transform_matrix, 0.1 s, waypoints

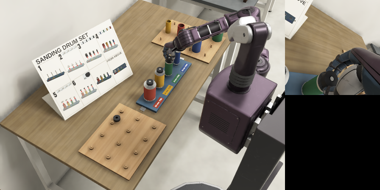R 489 -267 116, -1 1 -100, 94 -35 -1, 23, tips 8 22 104, 21 56 105, 5 58 105, -8 35 47, -18 35 42. Base. Camera -154 659 1107, 44 -50 -74, -75 -66 0
matrix: 0.353 0.936 -0.007 0.489 0.936 -0.353 0.006 -0.267 0.003 -0.009 -1.000 0.116; gripper: 0.023; thumb: 0.008 0.022 0.104; index: 0.021 0.056 0.105; middle: 0.005 0.058 0.105; ring: -0.008 0.035 0.047; little: -0.018 0.035 0.042
base: 0.000 0.000 0.000

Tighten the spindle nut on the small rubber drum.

matrix: 0.819 0.574 -0.003 0.491 0.574 -0.819 0.001 -0.266 -0.002 -0.003 -1.000 0.116; gripper: 0.008; thumb: 0.021 0.054 0.090; index: 0.018 0.041 0.100; middle: 0.005 0.043 0.099; ring: -0.008 0.036 0.047; little: -0.017 0.034 0.043
base: 0.001 0.000 -0.001
